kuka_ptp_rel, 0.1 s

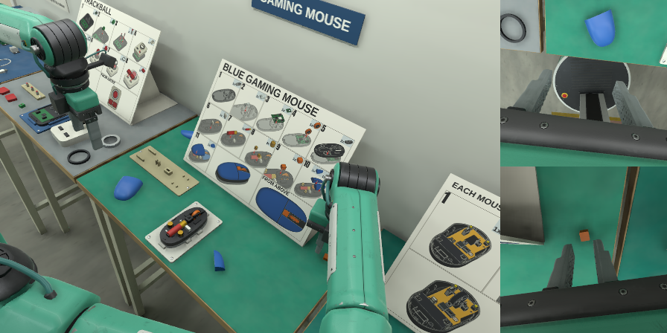R joints 63 70 -64 94 -99 92 -161, 566 -497 837, 0 0 -100, 6 -100 0, 25. L joints 94 28 -80 122 -80 98 -96, 420 53 982, 0 0 -100, -20 -98 0, 77. Torso joints 544. Camera 76 -563 1478, 65 37 -67, 55 -83 7

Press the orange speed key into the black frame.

R: PTP_REL {A1 -0.43, A2 -0.09, A3 -0.15, A4 -0.24, A5 -0.21, A6 -0.58, A7 -0.13}
